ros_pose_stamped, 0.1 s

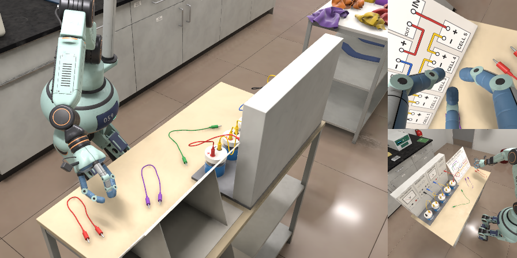R 453 -507 134, 74 -27 -62, -60 17 -78, 24, tips 0 -20 147, 17 10 146, -17 10 147. Base. Camera 1028 -1092 984, -37 70 -61, 88 48 2
pose: {position: {x: 0.4527, y: -0.5071, z: 0.1341}, orientation: {x: -0.531, y: 0.727, z: -0.363, w: 0.242}}
gripper: {position: 0.0238}
thumb: {thumb_x: 0.0000, thumb_y: -0.0200, thumb_z: 0.1467}
index: {index_x: 0.0170, index_y: 0.0098, index_z: 0.1465}
middle: {middle_x: -0.0173, middle_y: 0.0101, middle_z: 0.1466}
base: {forward: 0.0000, left: 0.0000, turn_left: 0.000}

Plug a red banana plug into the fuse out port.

pose: {position: {x: 0.4442, y: -0.5306, z: 0.0918}, orientation: {x: -0.522, y: 0.740, z: -0.351, w: 0.236}}
thumb: {thumb_x: 0.0000, thumb_y: -0.0193, thumb_z: 0.1464}
index: {index_x: 0.0173, index_y: 0.0098, index_z: 0.1470}
middle: {middle_x: -0.0168, middle_y: 0.0098, middle_z: 0.1465}
base: {forward: 0.0001, left: 0.0000, turn_left: 0.000}
